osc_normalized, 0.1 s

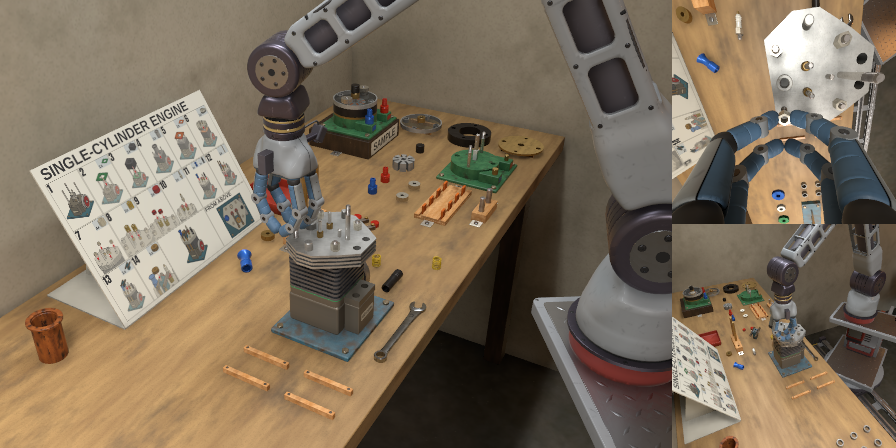R 778 -169 209, 0 1 -100, -78 63 0, 10, tips 18 -12 147, 18 14 147, -18 7 145, -18 -8 145. Base. Camera 755 753 761, -5 -85 -52, -100 6 0

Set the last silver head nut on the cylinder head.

[-0.003, -0.003, -0.022, -0.011, -0.005, 0.000, 1.00, 0.000, 0.000, 0.000, 0.000, 0.009, -0.004, 0.000, 0.000, 0.000, 0.000, 0.000, 0.000, 0.000, 0.000, 0.000]
